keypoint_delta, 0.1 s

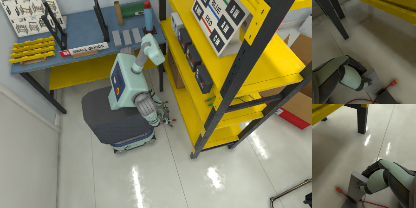R 54 1662 769, 38 77 51, 16 49 -86, 9, tips 13 29 104, 17 51 105, 3 51 105. L 29 1660 908, 41 82 -40, 9 -47 -88, 9, tips 13 -28 104, 17 -50 105, 3 -50 106. Base. Camera 1829, -4 86 50, 100 5 0

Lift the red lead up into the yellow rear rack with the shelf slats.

R501499500501505493498496509t501519492i499486495m501493496 L502500500499504509501495492t502480492i499511496m500508496 B500500500
